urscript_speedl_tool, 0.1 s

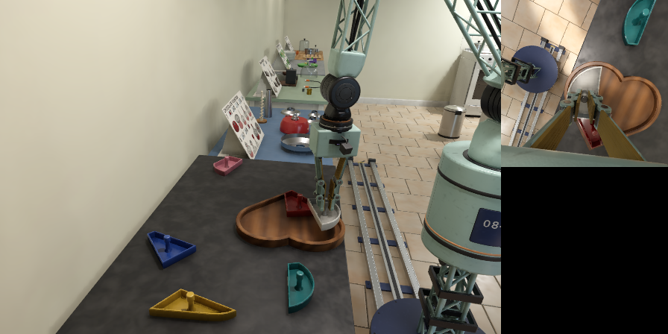R 235 535 923, 0 100 0, -100 0 -10, 16. Base. Camera 646, 1 42 91, 100 -1 0

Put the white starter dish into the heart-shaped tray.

speedl(in_tool([0.003, -0.010, 0.048, 0.00, 0.00, 0.00]), a=5)
rq_move(255)
set_base([0.000, 0.000, 0.00])
